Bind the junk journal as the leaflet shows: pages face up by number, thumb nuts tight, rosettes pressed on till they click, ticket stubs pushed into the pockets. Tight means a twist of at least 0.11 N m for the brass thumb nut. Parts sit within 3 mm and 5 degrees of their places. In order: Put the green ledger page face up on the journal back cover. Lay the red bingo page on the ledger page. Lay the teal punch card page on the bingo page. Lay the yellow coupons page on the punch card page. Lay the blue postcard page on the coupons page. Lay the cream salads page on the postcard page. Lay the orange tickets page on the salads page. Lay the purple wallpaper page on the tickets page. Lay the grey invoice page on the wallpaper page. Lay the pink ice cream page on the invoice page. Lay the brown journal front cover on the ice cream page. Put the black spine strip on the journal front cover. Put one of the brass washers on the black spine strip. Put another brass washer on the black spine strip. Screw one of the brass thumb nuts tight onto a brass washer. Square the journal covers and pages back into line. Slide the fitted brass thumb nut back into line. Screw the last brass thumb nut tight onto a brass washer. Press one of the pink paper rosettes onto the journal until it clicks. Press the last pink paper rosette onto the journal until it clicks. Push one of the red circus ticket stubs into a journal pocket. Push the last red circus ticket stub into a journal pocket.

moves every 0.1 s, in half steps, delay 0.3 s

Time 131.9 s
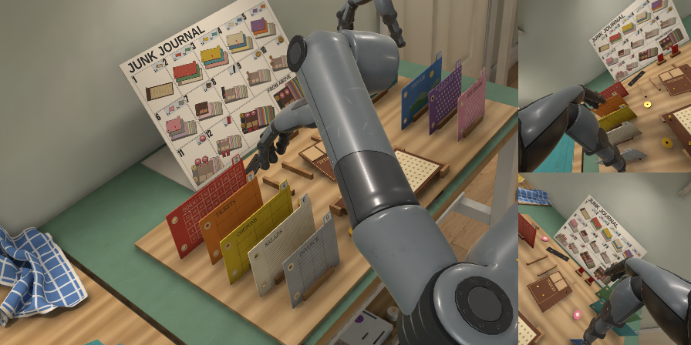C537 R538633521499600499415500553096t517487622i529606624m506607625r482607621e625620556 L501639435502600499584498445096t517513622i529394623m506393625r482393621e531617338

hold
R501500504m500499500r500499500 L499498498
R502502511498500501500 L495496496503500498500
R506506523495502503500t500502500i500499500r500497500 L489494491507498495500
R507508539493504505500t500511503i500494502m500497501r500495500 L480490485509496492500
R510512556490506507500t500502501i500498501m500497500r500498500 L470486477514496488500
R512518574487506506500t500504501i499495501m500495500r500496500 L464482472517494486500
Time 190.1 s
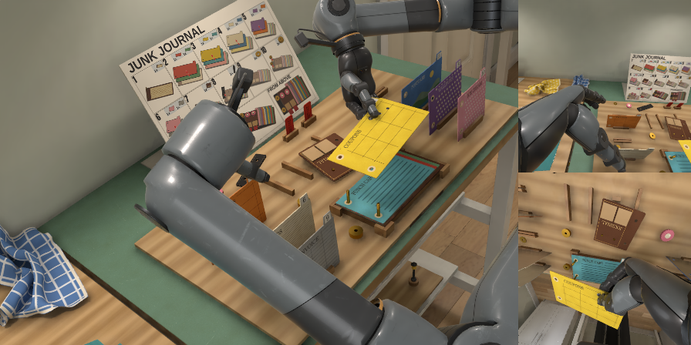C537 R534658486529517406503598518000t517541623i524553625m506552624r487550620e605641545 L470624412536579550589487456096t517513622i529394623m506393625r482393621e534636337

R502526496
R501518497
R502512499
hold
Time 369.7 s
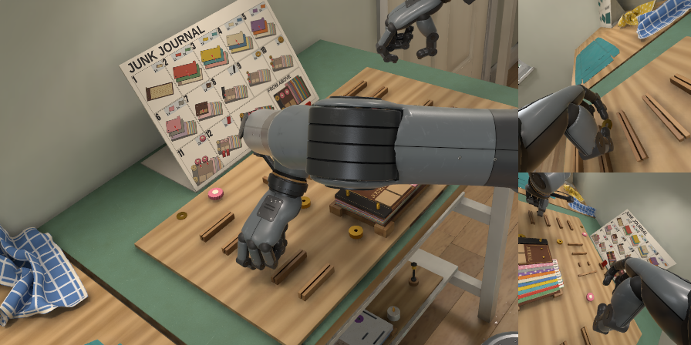C537 R555647520499600499401499512021t517521607i526572609m506544575r487541567e663587546 L479686429500600501566499575006t516472609i525443610m506456567r487460559e513591378

L504492502500498500500
L507484503500496500500
L511476505500496500500
L517468508500494500500
L524464510500490500500
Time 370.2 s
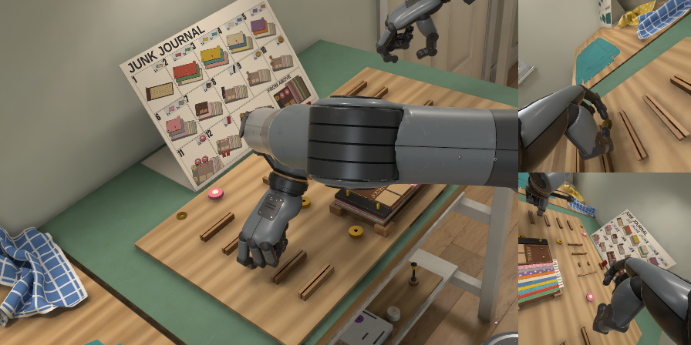C537 R555647520499600499401499512021t517521607i526572609m506544575r487541567e663587546 L480685429500600501565499576006t516471609i525443610m506456565r487459558e513591377

L532468515500488500500
L537474516500488500500
L547482519499486498500
L552490523499484498500
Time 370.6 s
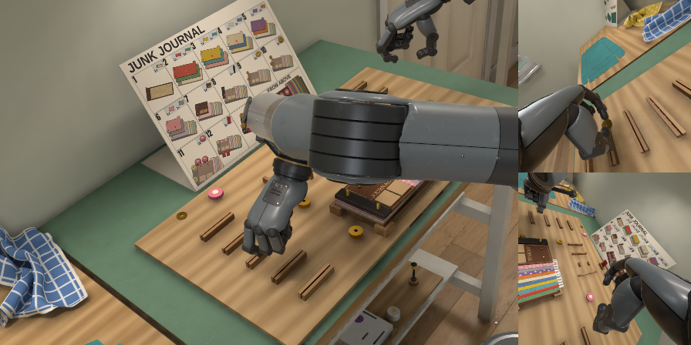C537 R555647520499600499401499512021t517521607i526572609m506544575r487541567e663587546 L484678431500600501560499580006t516471609i525443610m506456565r487459558e514588378

L556496522500484500500
L558498521500484500500
L559498523500482500500
L559500523499482498500
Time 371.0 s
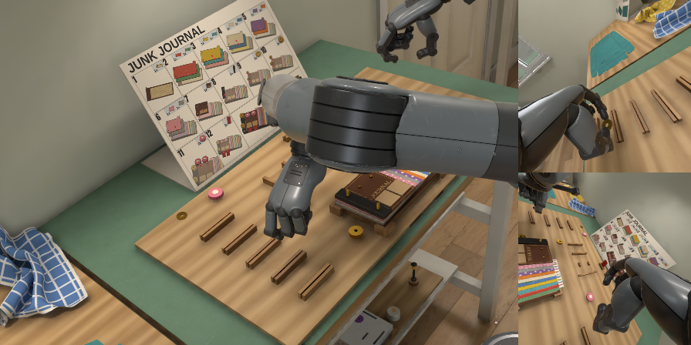C537 R555647520499600499401499512021t517521607i526572609m506544575r487541567e663587546 L494675435500600501551499586006t516471609i525443610m506456565r487459558e513588382

L559500523499484498500e498498536
L559500523500484500500
L559500523502482499500
L559502523502482499500
